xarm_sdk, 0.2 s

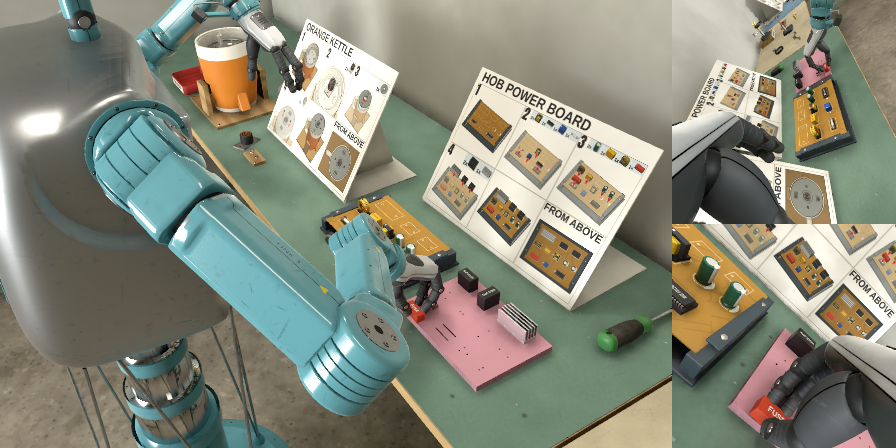R 412 -227 32, 0 0 -100, 100 -1 0, 11, tips 16 35 124, 24 62 125, 6 61 125. L 413 285 263, 0 0 -100, -42 91 0, 96, tips 15 12 123, 21 -106 124, 4 -106 125. Base. Camera -37 -891 808, 35 72 -60, 87 -48 -8
right.set_servo_cartesian([411.8, -227.4, 31.8, -179.8, -0.2, 89.2])
right.set_gripper_position(102)
right.move_thumb(15.7, 35.3, 123.7)
right.move_index(24.1, 62.1, 125.2)
right.move_middle(5.9, 61.4, 124.8)
left.set_servo_cartesian([412.8, 284.5, 262.7, -179.9, 0.2, -155.3])
left.set_gripper_position(850)
left.move_thumb(15.2, 12.0, 123.1)
left.move_index(21.2, -105.7, 124.2)
left.move_middle(4.1, -106.2, 125.3)
base.move(0.0, 0.0, 0.0)

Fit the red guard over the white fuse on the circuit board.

right.set_servo_cartesian([411.7, -226.6, 35.3, -179.8, -0.2, 89.2])
right.set_gripper_position(1)
right.move_thumb(17.5, 55.9, 115.5)
right.move_index(22.0, 52.3, 121.4)
right.move_middle(5.2, 50.7, 120.7)
base.move(0.0, -0.1, 0.0)
